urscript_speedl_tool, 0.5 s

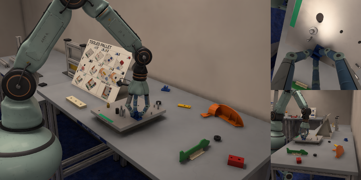R 8 538 1052, -8 99 -8, 78 12 61, 22, tips 0 -19 146, 17 9 147, -17 9 147. Base. Camera 612, 0 38 92, 100 -1 0

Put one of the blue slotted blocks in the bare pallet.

speedl(in_tool([0.000, 0.000, 0.001, 0.00, 0.00, 0.00]), a=5)
rq_move(199)
set_thumb([0.000, -0.018, 0.000])
set_index([0.023, 0.015, 0.001])
set_middle([-0.018, 0.012, -0.001])
set_base([0.000, 0.000, 0.000])
